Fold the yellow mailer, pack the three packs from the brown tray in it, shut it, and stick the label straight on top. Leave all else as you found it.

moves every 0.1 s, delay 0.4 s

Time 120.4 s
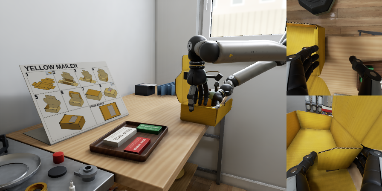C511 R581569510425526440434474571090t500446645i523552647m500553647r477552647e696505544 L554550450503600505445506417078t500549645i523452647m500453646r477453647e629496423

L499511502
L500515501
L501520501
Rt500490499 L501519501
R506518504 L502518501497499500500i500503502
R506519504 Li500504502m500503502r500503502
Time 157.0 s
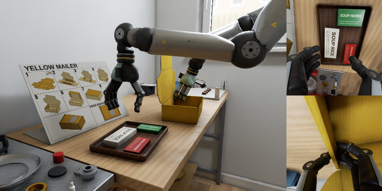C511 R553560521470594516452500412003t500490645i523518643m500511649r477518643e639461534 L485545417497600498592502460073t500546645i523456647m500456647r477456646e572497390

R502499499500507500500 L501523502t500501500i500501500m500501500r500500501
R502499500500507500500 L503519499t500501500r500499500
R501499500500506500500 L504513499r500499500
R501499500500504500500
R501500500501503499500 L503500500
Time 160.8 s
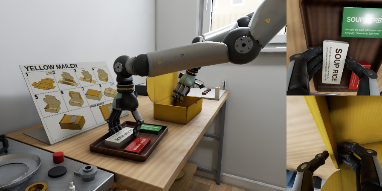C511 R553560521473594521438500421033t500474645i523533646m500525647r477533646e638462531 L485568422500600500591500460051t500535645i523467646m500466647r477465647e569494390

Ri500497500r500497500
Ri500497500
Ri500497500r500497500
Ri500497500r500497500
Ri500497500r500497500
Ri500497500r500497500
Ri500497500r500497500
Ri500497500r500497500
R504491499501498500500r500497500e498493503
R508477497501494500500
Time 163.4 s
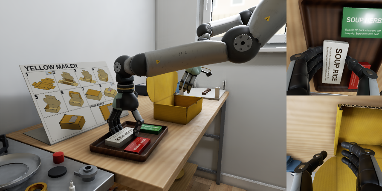C511 R559545519471594518460505408036t500473645i523526646m500526647r477526646e642453540 L485568422500600499591500460051t500535645i523467646m500466647r477465647e566493388

Le484485496
Le484483497
Le484483498
L502498499e484483499
Le484482500
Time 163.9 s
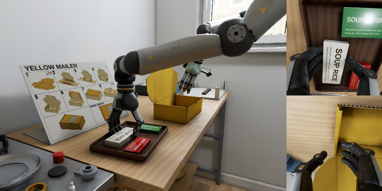C511 R559545519471594518460505408036t500473645i523526646m500526647r477526646e642453540 L485568422500600499591500459051t500535645i523467646m500466647r477465647e560488385

Le485481502
L502498499e487481503
Le488482505
L502498499e489482507
Le490483508
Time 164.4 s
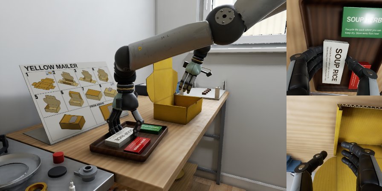C511 R559545519471594518460505408036t500473645i523526646m500526647r477526646e642453540 L485568422500600500591500459051t500535645i523467646m500466647r477465647e552480384

Le491484509
Le492485511
L502498499e493485512
Le494486513
Le495487514
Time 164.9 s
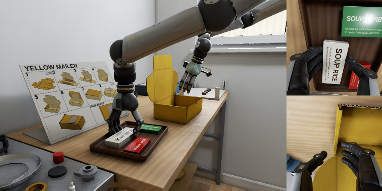C511 R559545519471594518460505408036t500473645i523526646m500526647r477526646e642453540 L485568422500600500591500459051t500535645i523467646m500466647r477465647e547472385

R505496503500497499500 L502495499
R517485513501488496500 L502487499
R529475521502481493500 L503477499
R534471523503478492500 L504463500e493489485
R532472524502478492500 L507456503
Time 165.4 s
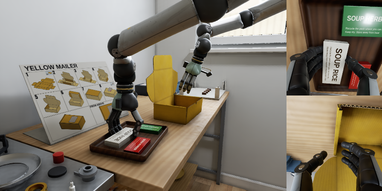C511 R559545519471594518462506408036t500473645i523526646m500526647r477526646e642453540 L485568422500600500591500459051t500535645i523467646m500466647r477465647e545466388

R521478520500481494500 L514463511
R512481518499483495500 L519470519500501500500e495488496
R508483517498484495500 L523474522e490477498
R506480521497481495500 L529469525500502500500e486466497
R505476524496478496500 L535464526500502499500e487462499
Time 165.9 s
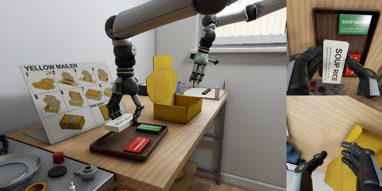C511 R574531531478597511500511401036t500473645i523526646m500526647r477526646e655441550 L487551424500600500591501459051t500535645i523467646m500466647r477465647e542463378

R506475525495477496500 L538462526e489463505
R506475525495476495500e493475499 L539462528500501499500e492464509
R505475524496476495500e485467495 L540464530500502500500e493463515
R503477522496479496500e483469492 L539466531500502500500e495464523
R502486513498488498500e487483494 L539469532500502499500e497462527
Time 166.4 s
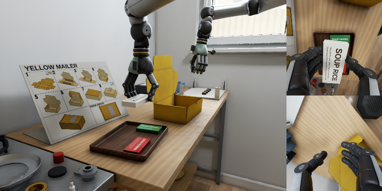C511 R577520542484599497537503407036t500473645i523526646m500526647r477526646e659432553 L503534437500600500590500456051t500535645i523467646m500466647r477466647e536447374

R501495504500496499500 L540472535500502499500e501460533
L542477538e505460539
L541485539500502500500e510465545
L539495542e513478548
L535507543500502500500e514500548
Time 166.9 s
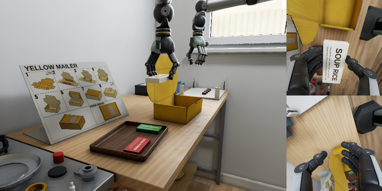C511 R578511551492599488563495422036t500473645i523526646m500526647r477526646e655420551 L525517455500600500588500453051t500535645i523467646m500466647r477466647e534426385

L529520542e516515548
L523531540501502500500e518524545
L516540536501502500500e519530542
R501498498 L511543531e521535538
L507545525501501500500
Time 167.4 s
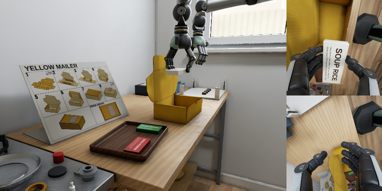C511 R578512551492599488563495422036t500473645i523526646m500526647r477526646e655420551 L545518478500600499587500451051t500535645i523467646m500466647r477466647e541419410

L504547517
L500541509501501501500
L498538501
L497536498
L498534498
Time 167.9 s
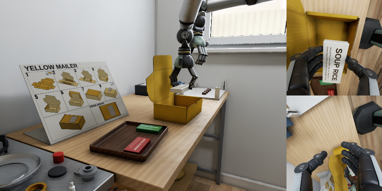C511 R578512551492599488563495422036t500473645i523526646m500526647r477526646e655420551 L550542494501600499586499449051t500535645i523467646m500466647r477466647e553436428

L499529498
L500522499
L501518499
L501514498
L500506497
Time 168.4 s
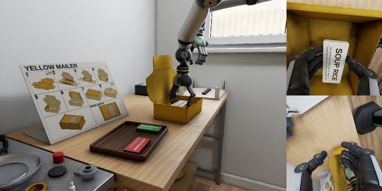C511 R578512551493599488563495422036t500473645i523526646m500526647r477526646e655420551 L549562495500600499586499448051t500535645i523467646m500466647r477466647e560450433

hold
hold
hold
hold
hold
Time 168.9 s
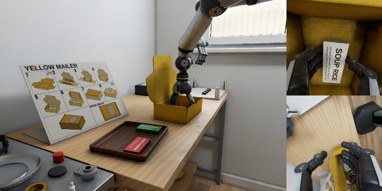C511 R578512551492599488563495422036t500473645i523526646m500526647r477526646e655420551 L549568495500600500586500448051t500535645i523467646m500466647r477466647e564455434

R501499497 L501499497
L500499496
hold
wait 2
L501499498t500492498i500504499m500505499r500505499
L501500498t500501500i500501500m500501500r500501500
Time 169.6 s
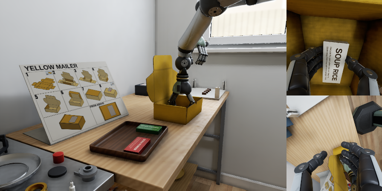C511 R578512551492599488563495422036t500473645i523526646m500526647r477526646e655420551 L549568495500600500586500448051t500535645i523467646m500466647r477466647e563455434

Li500499500m500499500r500499500
L501497497
R500498498 L501486497t500499500i500498500m500498500r500498500
L501475498t500501500
L501465498t500505500i500495500m500495500r500495500
R501499498 L502462497t500507500i500493500m500493500r500493500
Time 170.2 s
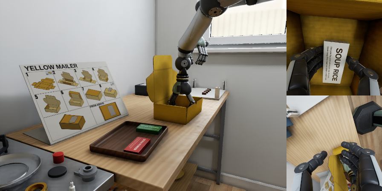C511 R578512551492599488563495422036t500473645i523526646m500526647r477526646e655420551 L549568495500600500586500448054t500537645i523466646m500465647r477464647e563455434

L502459497r500495500
L500462493i500496500
L489478474499499499500
L477495454499497499500e475493463
L470502444500497500500e473495454
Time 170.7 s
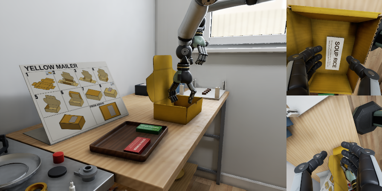C511 R578512551493599488563495422036t500473645i523526646m500526647r477526646e655420551 L550551495500600500586500448065t500542645i523460646m500459647r477458647e554444429

L469502442500498500500e476497452
L471503442500497499500e480497452
L472502445500497499500e485496455
L472501445500497500500e489496454
L472502445500497500500e492497456
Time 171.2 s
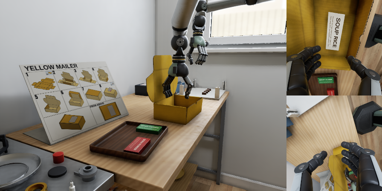C511 R578512551493599488563495422036t500473645i523526646m500526647r477526646e655421551 L537546472500600500587500451068t500544645i523458646m500458647r477458647e541439407

L471502444e495497458
L471502443500498500500e497497459
L471501445500497500500
L471502443499497500500
L471502445500497500500
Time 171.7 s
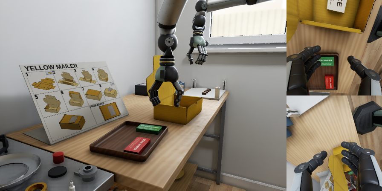C511 R578512551493599488563495422036t500473645i523526646m500526647r477526646e655420551 L521547442500600500590500456068t500544645i523458646m500458647r477458647e535436380

L472502446500497500500e505498470
L472501445500497500500e505497474
L473501448500497500500e504499480
L484500469
L495499490
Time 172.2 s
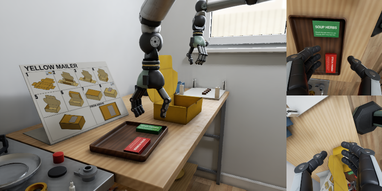C511 R578511551493599488563495422036t500473645i523526646m500526647r477526646e655420551 L504549412500600500592500461068t500544645i523458646m500458647r477458647e536434359

hold
hold
hold
L502499500
hold
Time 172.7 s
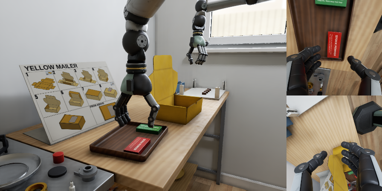C511 R578511550493599488563495422036t500473645i523526646m500526647r477526646e655420551 L496550397501600500593499463068t500544645i523458646m500458647r477458647e537434352

hold
L502499501
hold
hold
hold
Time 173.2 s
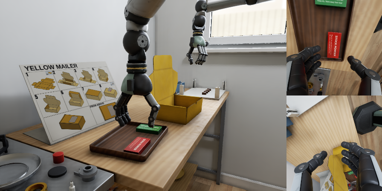C511 R578511550493599488563495422036t500473645i523526646m500526647r477526646e655420551 L496550398501600500593499463068t500544645i523458646m500458647r477458647e537434352

L500515502t500496500i500504500m500503500r500503500
L500530504t500498500i500501500m500501500r500501500
L501531503t500493500i500503500m500503500r500504500
L500524501500500501500t500498500i500502500r500502500
L500519500t500497500
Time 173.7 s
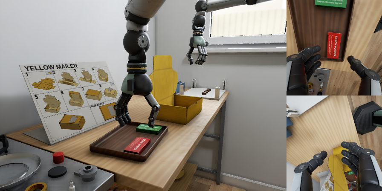C511 R578511551493599488563495422036t500473645i523526646m500526647r477526646e655420551 L496552398500600500593500463067t500543645i523458647m500458647r477458647e537436354

L500514500t500491499i500506500m500506500r500505500
Lt500499500i500501500m500500499r500501500
L501500500t500502500m500501500r500501500
L498498502t500504500
L496499502
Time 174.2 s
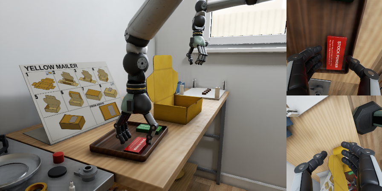C511 R578511551493599488563495422036t500473645i523526646m500526647r477526646e655420551 L496566399500600500593500463058t500538645i523462647m500461647r477462647e537444360

L498501501
L502502499
L504503498
L503503498
L502502499
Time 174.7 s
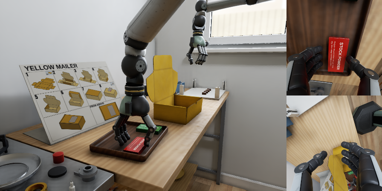C511 R578511551493599488563495422036t500473645i523526646m500526647r477526646e655420551 L494566400500600500593500463059t500539645i523463646m500462647r477463647e537445362

hold
hold
hold
Lt500497500i500503500m500504500r500504500
Lt500493500i500507500m500507500r500507500
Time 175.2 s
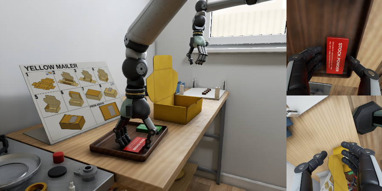C511 R578511551493599488563495422036t500473645i523526646m500526647r477526646e655420551 L495568400500600500593500463059t500539645i523463646m500462647r477463647e537446362

Lt500490500i500510500m500510500r500510500
Lt500489500i500510500m500505500r500505500
Lt500495500i500505500m500506500r500505500
Lt500498499i500501499m500502499r500502499
Lt500492498i500504499m500505499r500506499
Lt500486496i500507498m500507498r500508498
Lt500484496m500508498r500508498
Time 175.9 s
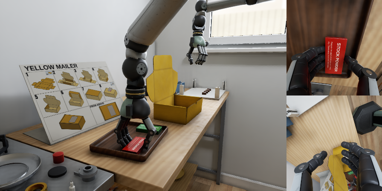C511 R578511551493599488563495422036t500473645i523526646m500526647r477526646e655420551 L495568400500600500593500463045t500533645i523470647m500470647r477470647e537446362

Lt500484496i500508498m500509498r500508498
hold
hold
L501490500e498493503
L501479500
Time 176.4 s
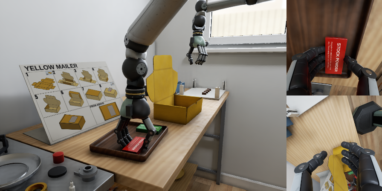C511 R578511551493599488563495422036t500473645i523526646m500526647r477526646e655420551 L495568400500600500593500463043t500532645i523471646m500471647r477471647e537446362

L501465501
L504459503
L514469521500501500500
L525484541500503500500e495494519
L530492550499503499500e494499531
L529492553499503499500e495501535
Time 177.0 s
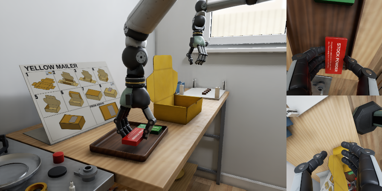C511 R578511551493599488563495422036t500473645i523526646m500526647r477526646e655420551 L495555400500600500593500463043t500532645i523471646m500471647r477471647e537437356

L530493552500503500500e496501536
L531493549500502500500
L530492547500502500500
L530492549500503500500
L530493550500503500500e504501542
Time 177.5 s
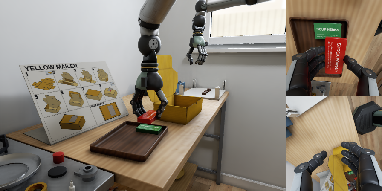C511 R578512551493599488563495422036t500473645i523526646m500526647r477526646e655420551 L510550426500600500591500458043t500532645i523471646m500471647r477471647e535436369

L530493551501503500500e505500547
L529492549500503500500
L530492550
L530492549500502500500
L530492550501503500500
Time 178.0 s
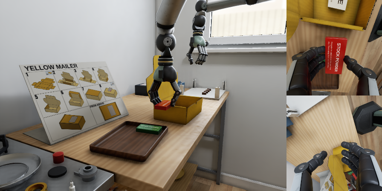C511 R578512551493599488563495422036t500473645i523526646m500526647r477526646e655420551 L526546453500600500589500454043t500532645i523471646m500471647r477471647e536436390

L530492550501503500500e522500550
L527495546500503500500
L518507532
L509522514
L501531503501500501500
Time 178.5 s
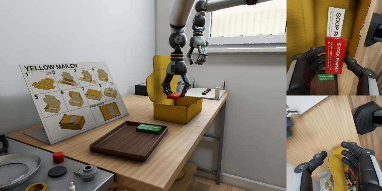C511 R578511551493599488563495422036t500473645i523526646m500526647r477526646e655420551 L542543480501600499587499450043t500532645i523471646m500471647r477471647e544437414

L498533499
L498530498
L500523499
L501518499
L501514499
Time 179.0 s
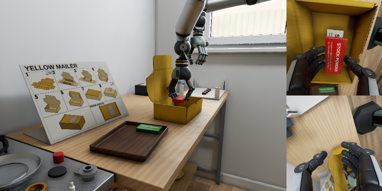C511 R578512551493599488563495422036t500473645i523526646m500526647r477526646e655420551 L547555490500600499586500448043t500532645i523471646m500471647r477471647e553446426

L500507498
hold
L501499497
L501499498
Lt500488497i500506499m500506499r500506499
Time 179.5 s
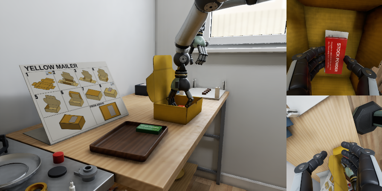C511 R578512551492599488563495422036t500473645i523526646m500526647r477526646e655420551 L546564491500600499586500448043t500532645i523471646m500471647r477471647e557452428

L501500498t500496500i500502500m500502500r500502500
L501499498t500501500i500499500m500499500r500499500
L501493498
L501484498t500501500i500499500m500499500r500499500e494489499
L501471497i500499500m500499500r500499500e489480497
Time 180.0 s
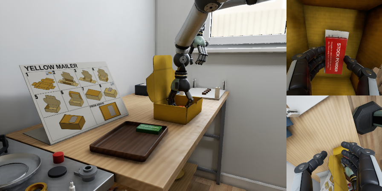C511 R578512551492599488563495422036t500473645i523526646m500526647r477526646e655420551 L546564490500600500586500448044t500532645i523471646m500471647r477471647e557452428

L502460496t500503500i500497500m500497500r500497500
L502456490t500507500i500493500m500493500r500493500
L500460479t500510500i500490500m500490500r500490500
L490465466500499499500t500511500i500488500m500488500r500488500
L480472455499497499500t500512500i500488500m500488500r500488500e477481460
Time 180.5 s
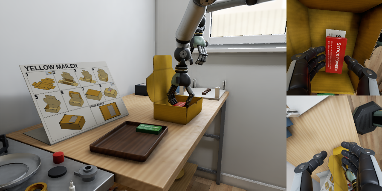C511 R578512551492599488563495422036t500473645i523526646m500526647r477526646e655420551 L547553490499600500586500448048t500534645i523469646m500469647r477469647e552444425

L472475449499497499500t500512500i500488500m500488500r500488500e479480455
L471478449500497499500i500491500m500491500r500490500e482483454
L470482450500496500500t500506500e487486454
L468487449499496500500
L465493451500496500500
